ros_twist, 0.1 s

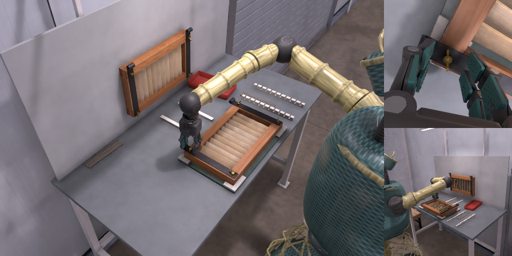R 646 248 80, 0 0 -100, -93 -37 0, 50. Base. Camera -108 895 1127, 55 -48 -69, -66 -75 0

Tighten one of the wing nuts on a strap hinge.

twist: {linear: {x: -0.011, y: -0.003, z: 0.030}, angular: {x: 0.15, y: 0.44, z: 0.40}}
gripper: {position: 0.060}
cmd_vel: {linear: {x: 0.000, y: 0.000}, angular: {z: 0.00}}
